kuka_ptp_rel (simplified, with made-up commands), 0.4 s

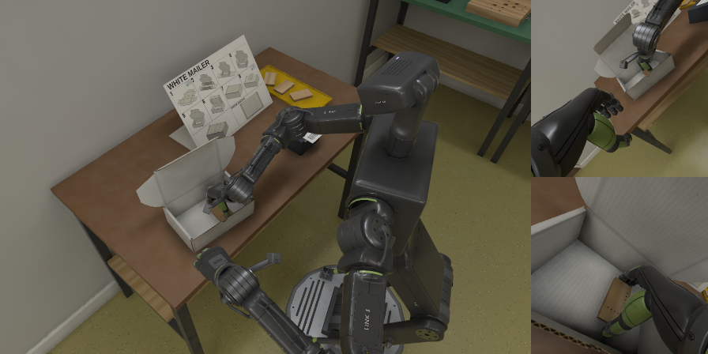R joints 73 -4 -92 77 39 -98 109, 504 72 878, 0 0 -100, 88 -48 0, 96, tips 15 -10 124, 21 102 125, 4 107 125, -13 105 122, -28 103 103. L joints 124 108 -113 128 99 -58 -15, 355 350 1040, 14 -10 -98, -81 57 -17, 46, tips 15 -16 124, 21 -77 125, 4 -77 125, -13 -78 121, -27 -79 109. Torso joints 437. Base. Camera 66 769 1984, 24 -61 -76, -93 -36 0

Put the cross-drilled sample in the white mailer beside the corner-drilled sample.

R: PTP_REL {A1 10.32, A2 2.99, A3 2.28, A4 7.82, A5 10.00, A6 -5.92, A7 1.05}
R: SET_thumb({thumb_x -0.5, thumb_y 2.6, thumb_z 0.0})
R: SET_index({index_x -0.1, index_y -2.9, index_z 0.4})
R: SET_middle({middle_x 0.0, middle_y -4.4, middle_z 0.7})
R: SET_ring({ring_x 0.0, ring_y -3.2, ring_z 0.1})
R: SET_little({little_x 0.2, little_y -1.5, little_z 0.2})
L: PTP_REL {A1 0.06, A2 0.03, A3 0.17, A4 0.09, A5 0.05, A6 -0.17, A7 0.10}
